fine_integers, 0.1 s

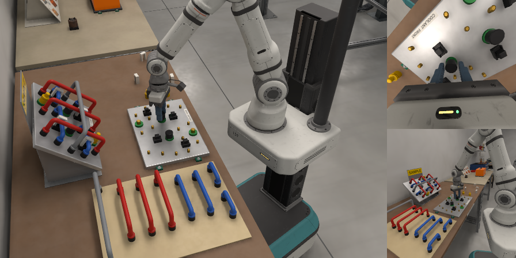R 380 -240 41, -1 0 -100, 79 62 -1, 35. Base. Camera 1025 783 978, -47 -60 -64, -79 62 0
37994,-23986,4117,-13705,-28176,26,3530,0,0,0

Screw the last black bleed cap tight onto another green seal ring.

38001,-23992,4107,-13715,-28168,26,201,-6,1,0
